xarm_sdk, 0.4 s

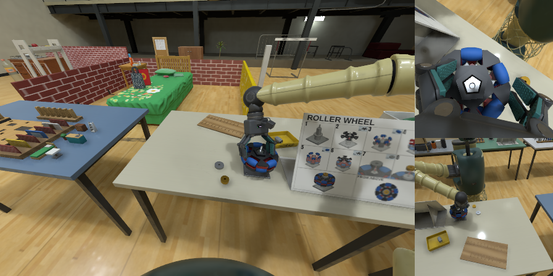R 551 -210 96, -49 -9 -87, -17 99 0, 108. Base. Camera 137 -1 493, 80 -1 -60, -1 -100 0
arm.set_servo_cartesian([551.4, -209.8, 95.9, -179.8, -29.8, -170.4])
arm.set_gripper_position(817)
base.move(0.0, 0.0, 0.0)

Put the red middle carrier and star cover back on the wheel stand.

arm.set_servo_cartesian([551.5, -210.2, 95.6, -179.9, -29.8, -170.3])
arm.set_gripper_position(850)
base.move(0.1, 0.1, 0.0)
